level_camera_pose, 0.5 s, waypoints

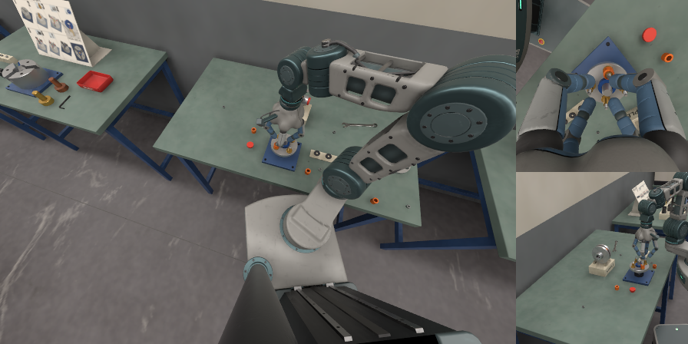R 90 521 383, 0 100 1, 26 -1 97, 37, tips 0 -28 157, 28 0 158, 0 28 157, -28 0 158. Base. Camera 684, 0 91 42, 100 0 0
R523630346500600501526499597037t500500500i500500500m500500500r500500500 B500500500

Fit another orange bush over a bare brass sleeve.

R545640333500600500506500600037
